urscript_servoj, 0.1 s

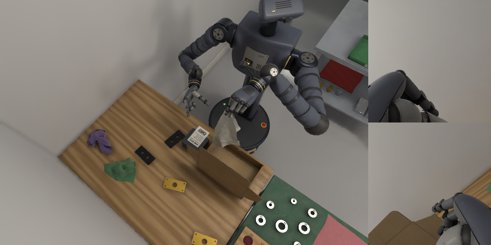R joints 15 38 -21 136 16 -45 116, 513 -98 321, 44 90 -9, 90 -44 0, 72, tips 15 -13 123, 15 105 124, 7 44 75, -10 40 66, -21 39 60. L joints 92 33 -53 119 37 -88 57, 560 71 527, 65 -14 -74, -73 16 -67, 0, tips 5 -45 123, 18 -46 124, 6 -45 62, -10 -43 56, -22 -42 51. Torso joints 729. Base. Camera 1016 226 1386, -34 -29 -89, -56 82 -5
servoj([0.2637, 0.6664, -0.3733, 2.3741, 0.2856, -0.7799, 2.0217]) # right
rq_move(64) # right
set_thumb([0.015, -0.013, 0.123]) # right
set_index([0.015, 0.105, 0.124]) # right
set_middle([0.007, 0.044, 0.075]) # right
set_ring([-0.010, 0.040, 0.066]) # right
set_little([-0.021, 0.039, 0.060]) # right
servoj([1.6096, 0.5705, -0.9236, 2.0706, 0.6407, -1.5386, 0.9939]) # left
rq_move(255) # left
set_thumb([0.005, -0.045, 0.123]) # left
set_index([0.018, -0.046, 0.124]) # left
set_middle([0.006, -0.045, 0.062]) # left
set_ring([-0.010, -0.043, 0.056]) # left
set_little([-0.022, -0.042, 0.051]) # left
set_torso([0.729])
set_base([0.000, 0.000, 0.0000])

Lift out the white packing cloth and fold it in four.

servoj([0.2644, 0.6664, -0.3737, 2.3741, 0.2857, -0.7809, 2.0215]) # right
set_thumb([0.015, -0.012, 0.123]) # right
set_index([0.016, 0.105, 0.124]) # right
set_middle([0.006, 0.043, 0.075]) # right
set_ring([-0.010, 0.040, 0.067]) # right
set_little([-0.022, 0.039, 0.060]) # right
servoj([1.6100, 0.5705, -0.9234, 2.0701, 0.6416, -1.5392, 0.9935]) # left
rq_move(254) # left
set_thumb([0.016, -0.060, 0.119]) # left
set_index([0.020, -0.034, 0.119]) # left
set_little([-0.021, -0.041, 0.051]) # left
